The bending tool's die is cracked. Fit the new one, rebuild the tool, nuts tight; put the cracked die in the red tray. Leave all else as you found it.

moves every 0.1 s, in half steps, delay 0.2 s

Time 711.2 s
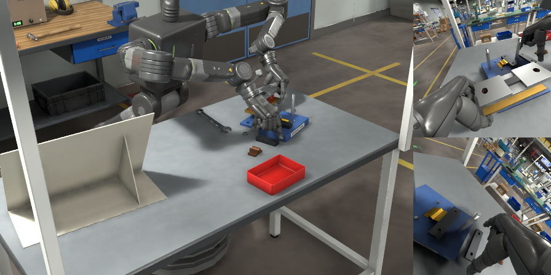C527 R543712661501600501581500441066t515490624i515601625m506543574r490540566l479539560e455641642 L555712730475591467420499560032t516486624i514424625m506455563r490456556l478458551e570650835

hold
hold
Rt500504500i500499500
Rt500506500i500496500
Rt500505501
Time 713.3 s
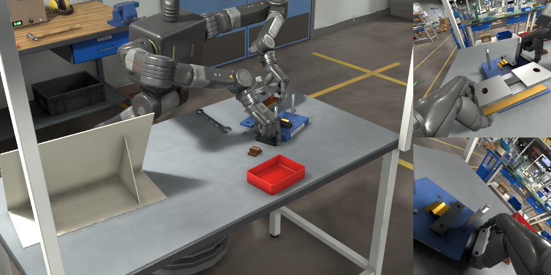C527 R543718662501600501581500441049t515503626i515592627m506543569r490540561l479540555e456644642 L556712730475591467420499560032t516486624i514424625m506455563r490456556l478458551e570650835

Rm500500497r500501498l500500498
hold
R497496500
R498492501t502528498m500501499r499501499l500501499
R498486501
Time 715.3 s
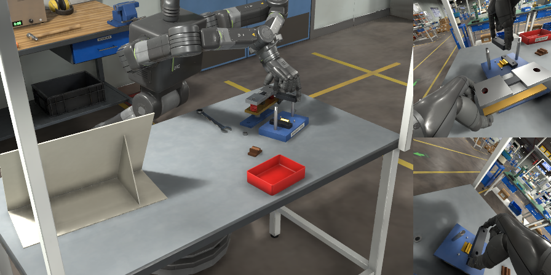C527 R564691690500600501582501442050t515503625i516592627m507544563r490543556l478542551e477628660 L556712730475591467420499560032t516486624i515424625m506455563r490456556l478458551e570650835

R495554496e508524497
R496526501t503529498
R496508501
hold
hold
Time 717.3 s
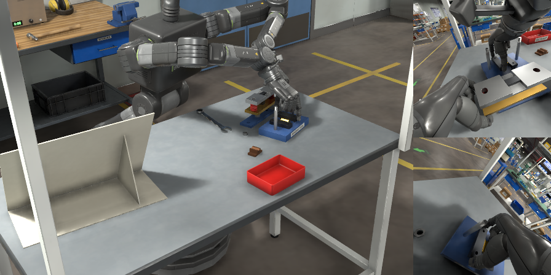C527 R564709690499600500582500442050t516503625i516592627m507544563r490543556l478542551e482637661 L556712730475591467420499560032t516486624i514424625m506455563r490456556l478458551e570650835

R498496504
hold
R497500500
hold
R496502498
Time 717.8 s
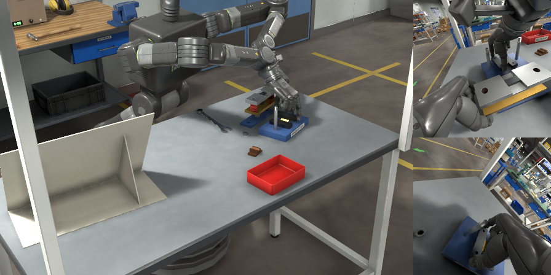C527 R564709691500600500582500442050t516503625i516592627m507544563r490543556l478542551e482637661 L556712730475591467420499560032t516486624i514424625m506455563r490456556l478458551e570650835

hold
hold
hold
hold
R497498500
R497500500
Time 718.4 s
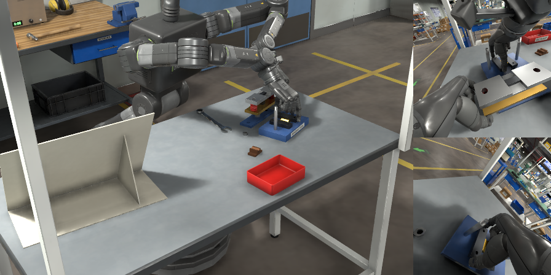C527 R564710690499600500582500442050t516503625i516592627m507544563r490543556l478542551e482638661 L556712730475591467420499560032t516486624i514424625m506455563r490456556l478458551e570650835

R497502500
R497502500
hold
hold
hold
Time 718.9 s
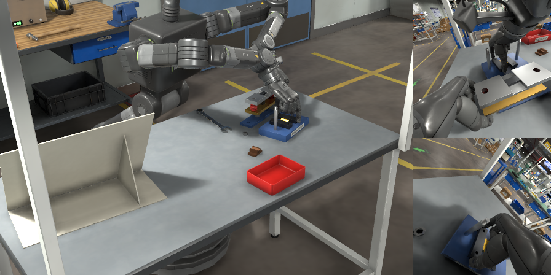C527 R564711690499600500582500442050t516503625i516592627m507544563r490543556l478542551e483638661 L556712730475591467420499560032t516486624i514424625m506455563r490456556l478458551e570650835

Rt501514500i500487501
R497494500t500499500i500499500
Ri500501500
R497492500t500499500i500501500
R497484500t500499500i500501500
R497474502t500498501i500502500
R496452501t500497501e492474503
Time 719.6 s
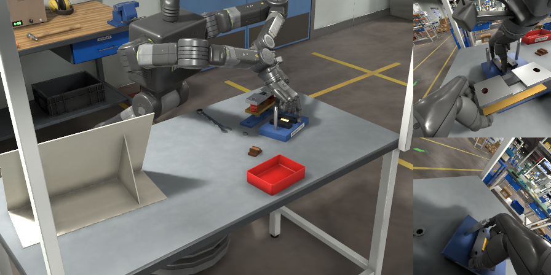C527 R564710690500600500582500442053t516501625i515595627m507544563r490543556l478542551e483638661 L556712730475591467420499560032t516486624i514424625m506455563r490456556l478458551e570650835

R493432500502500499500t500495499i500502499m500499504r500498504l500500502e487464502
R476412505506500495500t500495499i500503499m500500506r500499503l500499503e467456490 Le500496500
R452410513513500490500t500495499i500505499m500500506r500498507l501498506e444462469
R418432521523500480500i500507498m500500506r500500504e417476447
R392468526531500472500t500498499m500499505r500500504l500500503e396502428
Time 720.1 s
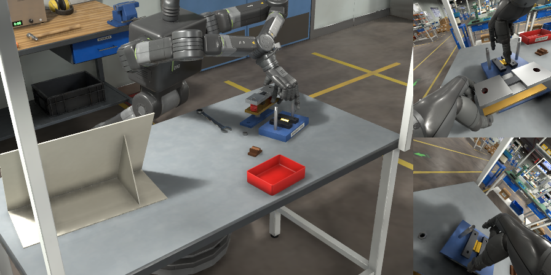C527 R561695691502600503582500442060t516494625i515595627m507544568r490542559l478541554e479631660 L556713730475591467420499560032t516486624i514424625m506455563r490456556l478458551e570650835

R377494530537500470500r500500502l500500502e384526422
R383502531537498470500r500500502e389544433
R414522525527498480500e424546452
R452540516516500488500r500499501l500500501e466546475
R482532509r500499501
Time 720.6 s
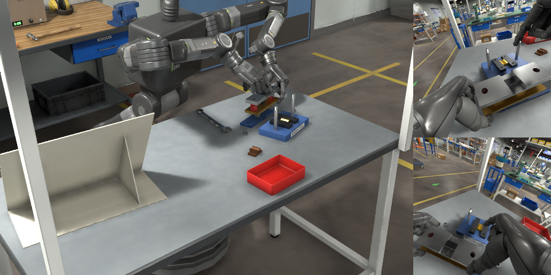C527 R536690699525592529581496442066t516491624i515602625m506543574r490541565l479539559e453632644 L555712730475591467420499560032t516486624i514424625m506455563r490456556l478458551e569649835

hold
hold
hold
hold
R497520500t500508501i500493501
R499542498
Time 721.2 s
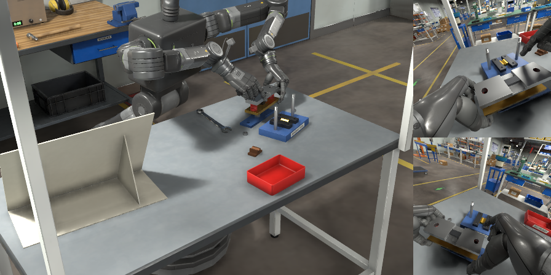C527 R532695701528590533581496442066t516491624i515602625m506543574r490540566l478539559e449638641 L556712730475591467420499560032t516486624i514424625m506455563r490456556l478458551e569649835

R499554498t499506500i499494500
R499550498t499504500i499497500
R497544500i500498500e506528495
R496538501t500510501i501490501m500500498r500500498l501500498e505522496
R497528500t500501500i501500500m500501501r500500501l501500500e504518499 Le501508502
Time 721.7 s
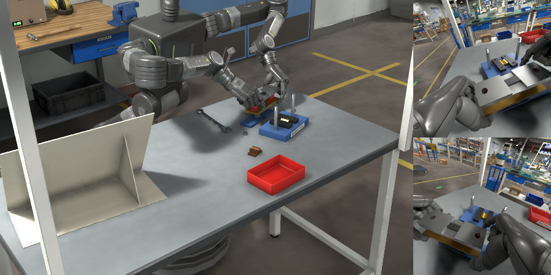C527 R533704700528590533581496442053t515500624i515594626m506543574r490540566l478539559e451645640 L556712730475591467420499560032t516486624i514424625m506455563r490456556l478458551e569649835

R497524500t500506500i500495500m500500499r500500499l500500499e503518498
Rt500496499i499504499m500500501r500500501l500500501
hold
hold
Ri500501500
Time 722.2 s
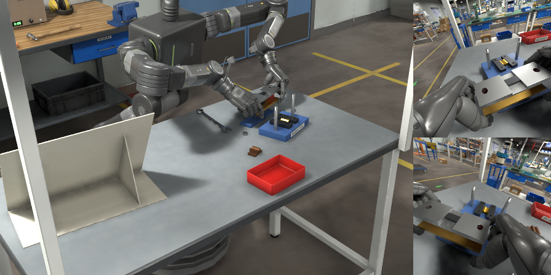C527 R532712700528590533581496442044t515506625i515588626m507543573r490540565l479539559e452650640 L556712730475591467420499560032t516486624i514424625m506455563r490457556l478458551e569650835

hold
R498498501t500507500i500494500
Rt500512500i500489500
Rt500513500i500489500
Rt500505500
Rt501504500i501496500
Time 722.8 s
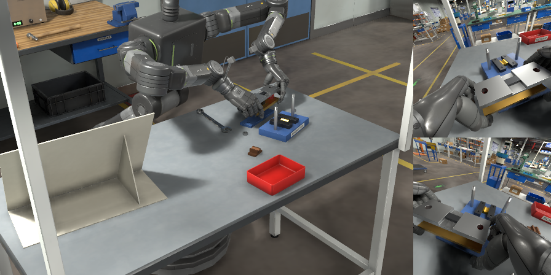C527 R532712700528590533581496442041t515508624i515586625m506543574r490540566l479539559e452650640 L556712730475591467420499560032t516486624i514424625m506455563r490456556l478458551e569650835

Rt501510499i502490499m500500497r500500497l500500498
Rt501517498i502484498
Ri501484498m500500497r500500497l501500497
Rt501518497i501482497m500500497r500500497
Rm500500497r500500497l501501498
Rm500500497r500500497l500500498
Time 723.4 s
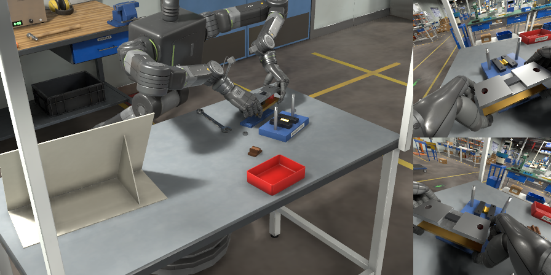C527 R532712700528590533581496442029t515516624i515578625m507543571r490540563l479539557e452650640 L556712730475591467420499560032t516486624i514424625m506455563r490456556l478458551e569650835

R499496498m500500497r500500497l500500498
hold
Rt502516497m500500497r500501498l500501498 L498492501
R497486500 L497484500
R497476500503500500500 L497474500
R498460501i502484498m500501499r499501499l500501499 L497460500
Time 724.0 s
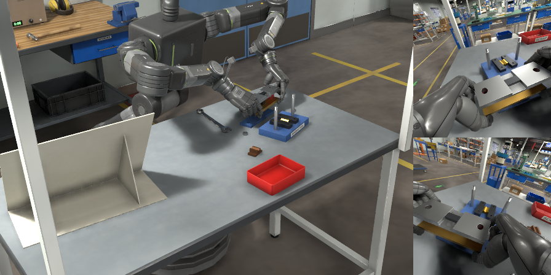C527 R533712700528590533581496442029t515516624i515578625m507543565r491540558l479540553e452650640 L555712730475591467420499560032t516486624i514424625m506455563r490456556l478458551e569650835

R498446501 L498448501500500500500
R497428500e486450505 L497434502
R499420498i502483497m500501499r500501499l500500499e485446506 L498426501e492464506
R500416493e480448507 L502420496e491462502
R504420485500498500500e474456505 L506422488e492460493
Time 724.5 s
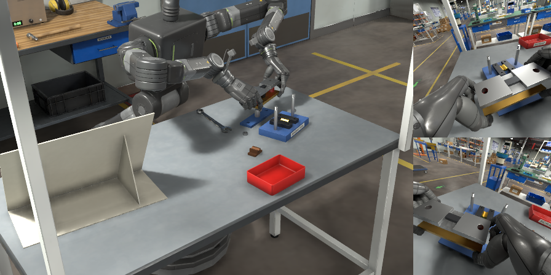C527 R533703700528590534581497442030t514516624i515578625m507544563r490542557l478542552e450644640 L556704730474591467420499559032t516486624i514424625m506455563r490456556l478458551e568646837

R515438466e472470503 L516438468
R526462448 L526458448
R533482435 L532478436
R537488430 L535486431e514484432
R535494434 L532492433e512488433
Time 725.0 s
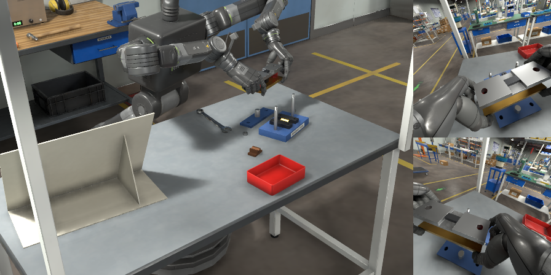C527 R536688695527590534582497442030t515516624i515578625m507545562r490542556l478542551e445635641 L559689724474591467420499560032t516486624i514424625m506455563r490456556l478458551e568638833

R533492435 L533492435e510490437
R533492438 L533492438e507492437
R531494442 L531494442
R522500456 L525498456
R512506473 L515504474
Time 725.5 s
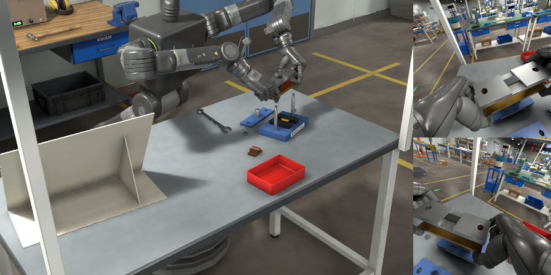C527 R546687677527590534582497442030t514516624i515578625m507545562r490542556l478542551e443638639 L568688707474591468420498560032t516486624i514424625m506455563r490456556l478458551e571635816

R504510489 L507510490
R499512498t503516498i502485498r500501500 L500512500
R497506502 L500508503
R497498502
hold
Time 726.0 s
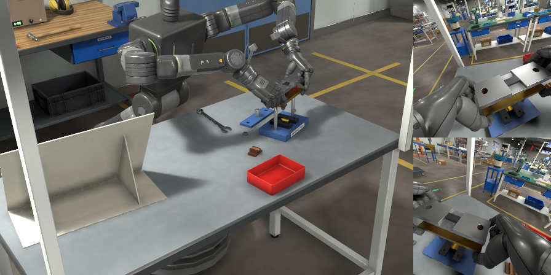C527 R550691670527590534582497442030t515516624i515578625m507545562r490543556l478542551e444640639 L572691700474591467420499560032t516486624i514424625m506455563r490456556l478458551e572637810

hold
Rt502515498i501485498
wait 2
R498492504
Rt503515498i502486498
Rt503514498i502487498
hold
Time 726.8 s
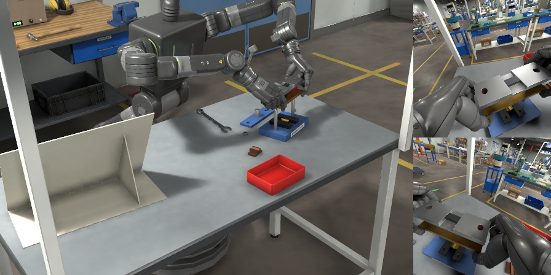C527 R550691670527590534582497442031t514516624i514578625m507545562r490543556l478542551e444641639 L572692700475591467420499560032t516486624i514424625m506455563r490456556l478458551e572637810

hold
R497498502 L497496502500500500500t503487499
R495502504500500503500 L495502504501500502500
R495506504 L495508504
R497508502 L495508504
R497510502e506504501 L498508504
R497508502e503500500 L498506504
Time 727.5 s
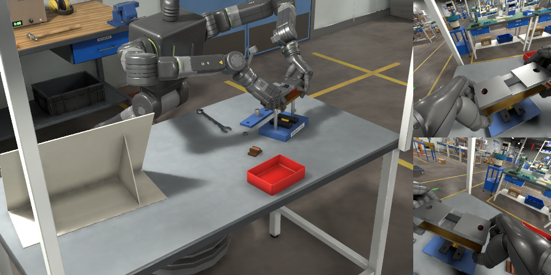C527 R549693671526590534582498442031t514516624i514578625m507545562r490543556l478542551e444641639 L572693700474591468420498559032t516487625i514424625m506455563r490456556l478458551e573638810

L500502503
L498498501
hold
hold
hold
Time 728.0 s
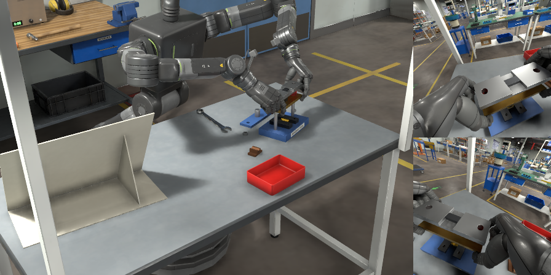C527 R549696671526590534582498442031t514516624i514578625m507545562r490543556l478542551e445642639 L572696700474591468420498560032t516487625i514424625m506455563r490456556l478458551e573639809

R497498500 L497498502
R497502500 L497502502
R497506500 L497506502
R498508501 L495510504e501504494
R497512502 L497512502499500498500e501504494
R496516501 L497514502e502508496
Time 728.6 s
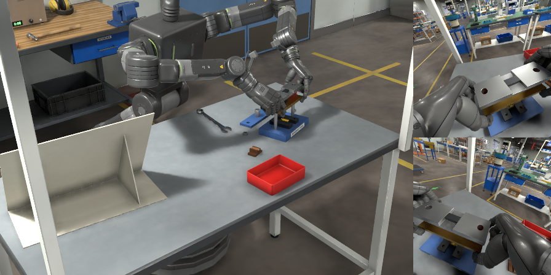C527 R549697670526590534582498442031t514516624i514578625m507545562r490543556l478542551e445643639 L572698700474591468420498560032t516486625i514424625m506455563r490456556l478458551e573640809

R496516501 L496516501e502510493
R498514501 L497516502e502512493
R498512501499500498500t502515498i502486498 L497512502e501508492
R497512502 L497510502
R497512502 L497512502
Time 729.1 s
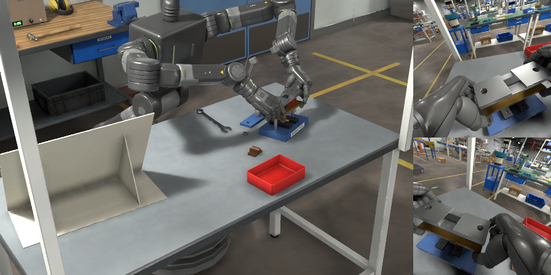C527 R550702670526590534582498442031t514516624i514578625m507545562r490543556l478542551e445645638 L572703700474591468420498560032t516486625i514424625m506455563r490456556l478458551e574642808

R497512502 L497512502
R497514502 L497512502
R495514504 L497514502
R497514502 L497516502
R495512504 L497514502
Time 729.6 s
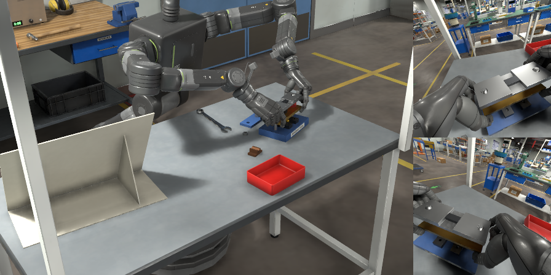C527 R549708671526590534582497442031t514516624i514578625m507545562r490543556l478542551e446648638 L572708700474591468420498560032t516486625i514424625m506455563r490456556l478458551e574645808

R496506501
L497498502
hold
hold
R497498502t501508499i501493499 L498498501t502494499i501506499
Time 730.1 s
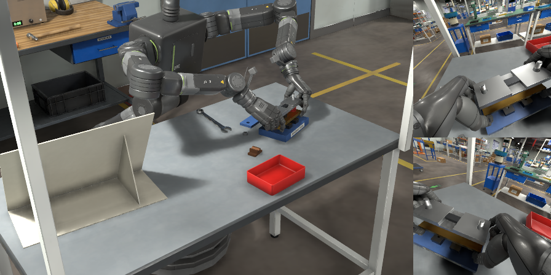C527 R549711671527590534582497442031t514516624i514578625m507545562r490543556l478542551e446651638 L572712700474591468420498560031t516486625i514424625m506455563r490456556l478458551e574647807

R498496501t499500500i499500500 L498496501t500501500i500501500
R498494501t500499500i500501500 L497494502i500499500
R498490501t500498500 L497492502t500501500i500499500
R498482501t501498500i501501500 L497484502t500502500i500499500
R497474502t501498500i501501500e498482501 L497474502t500503500i500499500
R497458502t501492500i501507500m500499504r500498503l500499503e497472502 L500458503t500507500i501493500m500501504r500502504l500501503e495474504
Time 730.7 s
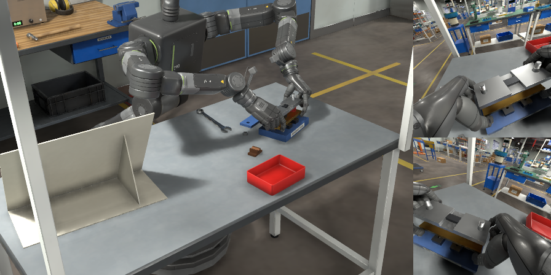C527 R549711671527590534582497442035t514513624i514581625m507545562r490543556l478542551e446651638 L572712700474591467420498560035t516488625i514420625m506455563r490456556l478458551e574647807

R498448501t501488500i501513500m500498507r500499503e495470504 L500446503t500510500i502487500m500500506r500501503e494466502
R500440500t500491500i500509500m500498507r500498506l501498504e495470504 L501438502t500507500m500500506r500502506l500502506e492468503
R500442503t500496500i500503500m500500506r500499504l501499504e496472505 L501446504502502499500i501496500m500500506r500501504e495474504
R496440515497496502500i500499500m500500505r500500504e499468506 L513460518505510494500i500501500m500501505r500500504l500500503e492478513
R490444533491488504500r500500502l500500503e504464509 L525478536511522484500r500500502l501500502
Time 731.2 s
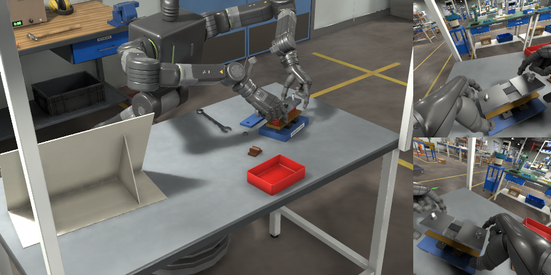C527 R549701671527590533582497442051t515502624i515593625m507543569r490541560l478540554e445644638 L572701700474591467420499560051t515498625i515407625m506456569r490458560l478460555e573641809

R480458573479474508500r500500502e522458516 L541490561518538474500r500500502
R471476612468460514500r500500502l500500502e542450529 L547494579525548466500r500500502
R465488636463454518500r500500502e563444540 L524496585528554461500r500500502l500500501
R464500635462454519500r500499501e572444549 L492510576530554463500r500501501
R468526617465458516500 L479528548521538474500r500501501
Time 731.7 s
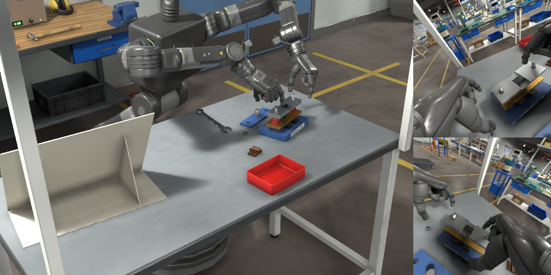C527 R546690683517595525590495457051t515501624i515592625m506543574r490541565l478539559e449634642 L580696711484597483436502576051t515498625i515408625m506457574r490459565l479461559e572637817

R474556592472464513500 L483544520510518487500
R484578552483478508500 L491536504
R493576518e538534507 L496512498
R496548501e517526500
R496516501e506512498
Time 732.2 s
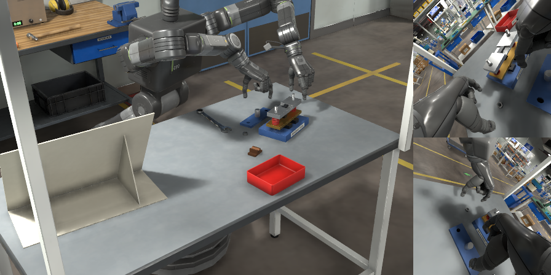C527 R539699709500600501599500489051t515501624i515592625m506543574r490540566l478539559e466629652 L579703723500600500459500591051t515498625i515408625m506457574r490460566l479461559e571638823

Re499504498
hold
hold
R499498498
R499498498
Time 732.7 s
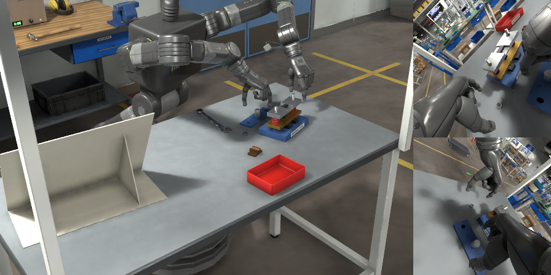C527 R538706709500600501599500489051t515501624i515592625m506543574r490540566l478539559e469632652 L579703723500600500459500591051t515498625i515408625m506457574r490460566l479461559e571638823

R499498496 L496498498
R499498496
hold
L499496498
R497498500
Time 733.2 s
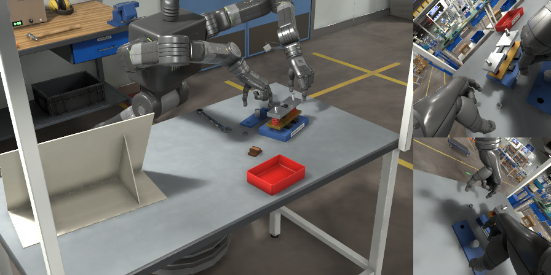C527 R539706708500600501599500489051t515501624i515592625m506543574r490540566l478539559e468632652 L578704723500600500459500591051t515498625i515408625m506457574r490460566l479461559e571638822

hold
Rm500500501
Rt500497500i502504500m499501509
Rt500493500i505509500m498509530
Rt500489499i506511499m499536546
Rt500490499i506506500m500558538
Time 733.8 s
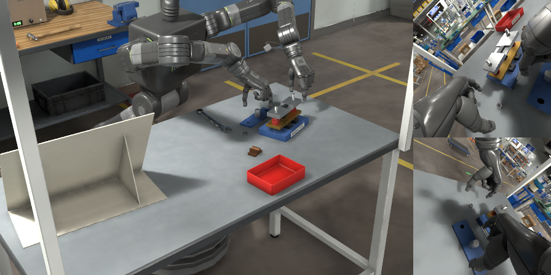C527 R539706708500600501599500489054t515499624i516595625m506543581r490540566l478539559e468632652 L579704723500600500459500591051t515498625i515408625m506457574r490460566l479461559e571638822

Ri504504499m502550517
Rm502525501
Rm501510499
hold
hold
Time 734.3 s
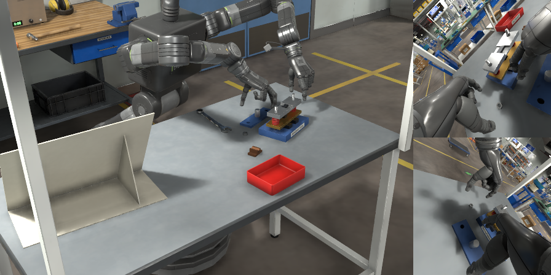C527 R539706708500600501599500489096t515488623i523605624m506603625r490540566l478539559e468632652 L579704723500600500459500591051t515498625i515408625m506457574r490460566l479461559e571638822

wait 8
R494518499t500504501i500497501m500498500
R492536496t500512501i500490501m500493500
R492544496t500517501i500485501m500488500e509528496
R496536498502502499500t500514500i500488500m500487500e509522498 L497498500
R497522500t500513500i500489500m500488500
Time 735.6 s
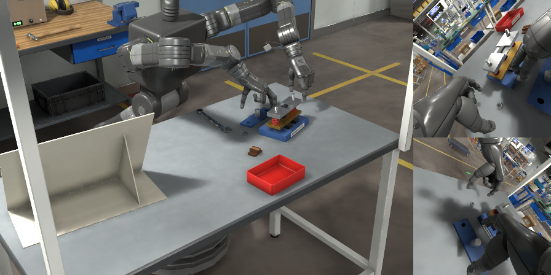C527 R538709708500600501599500489093t515493624i523601625m506603625r490540566l478539559e469635651 L579704723500600500459500591051t515498625i515408625m506457574r490460566l479461559e571638822

R498504501t500513500i500488500m500488500
Rt500512500i500488500m500488500
Rt500504500i500495500m500488500
Rt500502500i500495500m500495500
Rt500502500m500496500
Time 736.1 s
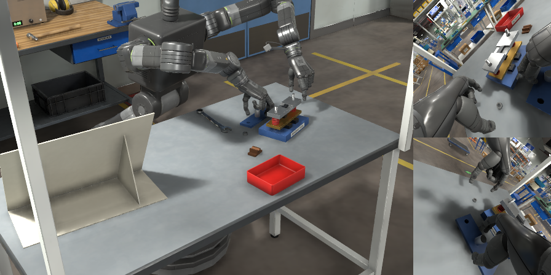C527 R538715708500600501599500488050t515516624i523579625m506583625r490540566l478539559e470638651 L579704723500600500459500591051t515498625i515408625m506457574r490460566l479461559e571638822

Rt501503500m500499500
Rt500501500i500498500m500498500
Rt500503500i500495500m500495500
Rt500504500i500495500
Ri500495500m500495500
Rt500504500i500495500m500495500
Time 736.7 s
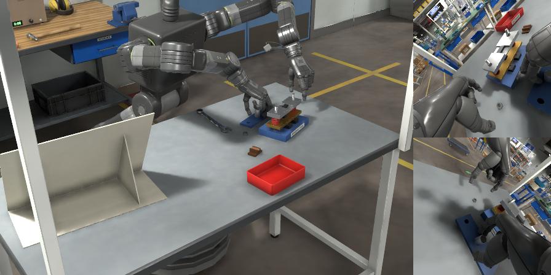C527 R538715708500600501599500488036t515520624i523571626m506572625r490540566l478539559e470638651 L579704723500600500459500591051t515498625i515408625m506457574r490460566l479461559e571638822

Rt500503500i500495500m500495500
Rt500504500i500495500m500495500
Rt500504500i500495500m500495500
Rt500504500i500494500m500495500
Rt500504500i500499500m500495500
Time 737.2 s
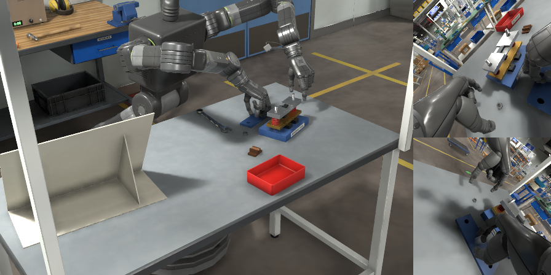C527 R538715708500600501599500488023t515526624i523564626m506565625r490540566l478539559e470638651 L579704723500600500459500591051t515498625i515408625m506457574r490460566l479461559e571638822

Rt500504500m500495500
Rt500504500m500500499
Rt500504500m500501499
Rt500501499i500497499m500497499
Rt501509497i499492498m500492498r500500499l501500499
Rt501514495i499490497m499489496r500500497l501500497
hold
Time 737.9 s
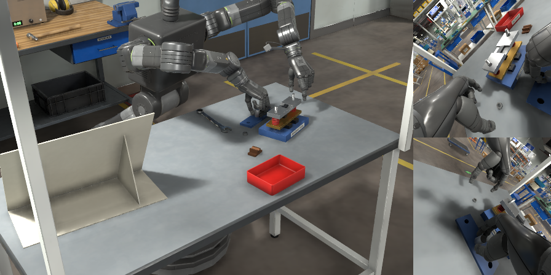C527 R538715708500600501599500488014t515532624i524562626m506561625r490540566l478539559e470638651 L579704723500600500459500591051t515498625i515408625m506457574r490460566l479461559e571638822

Rt501514496m500492497r500500497l501500497
Rm500493497r500500497
Rr500500497l500500498
Rr500500497l500500498
Rr500500497l500500498
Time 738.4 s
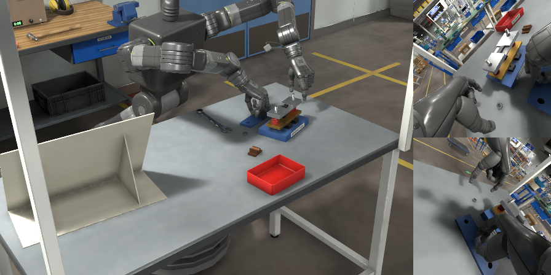C527 R538715708500600501599500488011t515533624i524561625m506559625r490540561l479539555e470638651 L579704723500600500459500591051t515498625i515408625m506457574r490460566l479461559e571638822

Rl500501498
Ri498492497r500501498l500501498
R497498502
hold
Rr499501499l500501499
hold
Rr499502499
Rt502517494i498490497m500491496
R496496501t502515495i498491497m500492497
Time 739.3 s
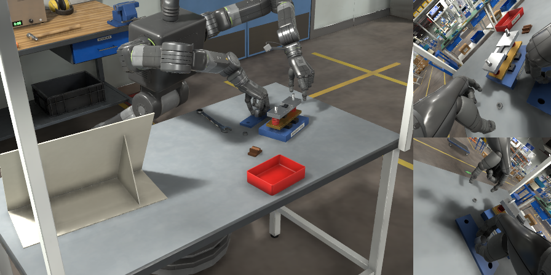C527 R538715708500600501599500488011t515533624i524560625m506559625r490542556l478542551e470638651 L579704723500600500459500591051t515498625i515408625m506457574r490460566l479461559e571638822

R496494501t502517494i498490497m500491496
R497488500t502514496i498492497m500492497
R498482497500500500500t502515495i498491497
R498460497t502517494i498490496m500491496
R499432498t501520493i498489496m500491495
R499408498t501521492i498488496m500491495e472442506
